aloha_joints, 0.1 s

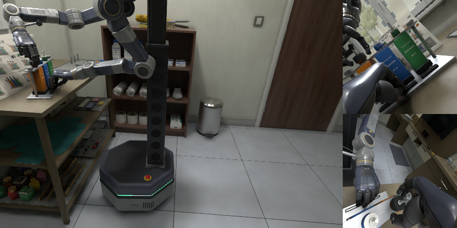R joints -11 77 -64 34 99 -94 -90, 489 113 937, -1 0 -100, -70 71 0, 47, tips 15 15 124, 23 78 125, 7 77 125, -10 40 66, -22 39 59. L joints 30 -28 -44 98 -87 -14 71, 439 51 790, 58 -2 -82, -82 2 -58, 0, tips 12 -48 122, 21 -47 125, 4 -53 127, -12 -47 121, -28 -49 110. Torso joints 578. Base. Camera -144 1173 1199, -5 -89 -45, -100 3 5
[0.516, -0.497, -0.771, 1.709, -1.514, -0.248, 1.237, 0.00, 0.012, -0.048, 0.122, 0.021, -0.047, 0.125, 0.004, -0.053, 0.127, -0.012, -0.047, 0.121, -0.028, -0.049, 0.110, -0.199, 1.338, -1.121, 0.600, 1.720, -1.637, -1.572, 0.49, 0.015, 0.015, 0.124, 0.023, 0.078, 0.125, 0.007, 0.077, 0.125, -0.010, 0.040, 0.066, -0.022, 0.039, 0.059, 0.578, 0.000, 0.000, 0.000]

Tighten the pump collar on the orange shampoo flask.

[0.517, -0.496, -0.770, 1.702, -1.514, -0.249, 1.237, 0.00, 0.016, -0.047, 0.122, 0.021, -0.043, 0.124, 0.004, -0.047, 0.124, -0.012, -0.047, 0.121, -0.028, -0.049, 0.110, -0.193, 1.336, -1.122, 0.613, 1.715, -1.625, -1.559, 0.37, 0.015, 0.021, 0.124, 0.023, 0.074, 0.125, 0.007, 0.074, 0.125, -0.010, 0.040, 0.066, -0.021, 0.039, 0.060, 0.577, 0.000, 0.000, 0.000]
